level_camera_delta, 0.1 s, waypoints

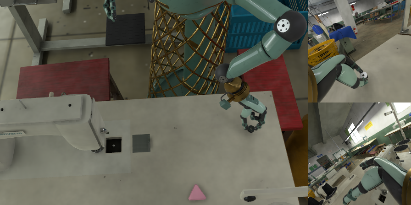R -85 586 605, 46 18 -87, -88 -1 -47, 81, tips 13 -10 103, 18 89 104, 3 89 105. L 240 952 459, -4 91 -41, -100 0 9, 8, tips 13 -24 105, 13 -52 105, 5 -37 55. Camera 983, -5 86 50, 100 6 0

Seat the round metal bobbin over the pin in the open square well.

R498500501500500500500 L456475497500524500493t501494499i501506498m500499498
